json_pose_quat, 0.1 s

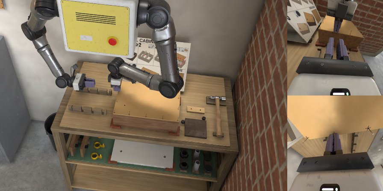R 125 -41 146, 0 -1 -100, -100 0 0, 2. L 134 103 158, 1 -100 4, -100 -1 2, 13. Base. Camera -1106 -267 1416, 69 4 -73, 11 -99 5
{"right": {"position": [0.125, -0.041, 0.146], "rotation": [0.006, 0.707, -0.707, 0.003], "gripper": 0.002}, "left": {"position": [0.134, 0.103, 0.158], "rotation": [0.513, 0.498, -0.483, 0.505], "gripper": 0.013}, "base": [0.000, 0.000, 0.000]}

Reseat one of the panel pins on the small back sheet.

{"right": {"position": [0.125, -0.042, 0.144], "gripper": 0.017}, "left": {"position": [0.134, 0.103, 0.157]}}
